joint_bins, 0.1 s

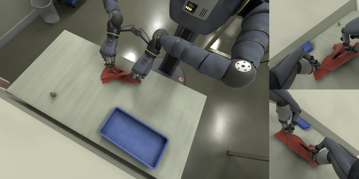R joints 20 72 -42 130 23 -42 58, 483 -237 922, 29 17 -94, 92 22 32, 0, tips 14 45 123, 23 48 125, 6 56 126, -10 43 56, -22 41 51. L joints 86 5 -106 108 -149 89 -65, 486 -96 939, 23 -10 -97, -97 -2 -23, 0, tips 16 -40 126, 27 -50 126, 7 -51 125, -10 -43 56, -22 -42 51. Torso joints 706. Camera 756 48 1536, -33 -16 -93, -54 84 5

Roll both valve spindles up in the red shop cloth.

128 128 128 128 128 128 128 0 128 128 128 128 128 128 128 128 128 128 128 128 128 128 128 128 128 128 128 128 128 128 0 128 128 128 128 128 128 128 128 128 128 128 128 128 128 128 128
